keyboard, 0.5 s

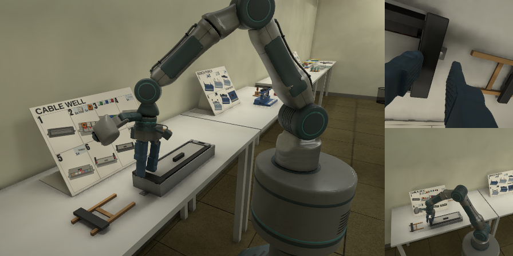R -156 391 691, -11 98 -18, -52 -21 -83, 34. Base. Camera 469, 0 34 94, 100 0 0

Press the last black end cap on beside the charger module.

> a53 f5 s69
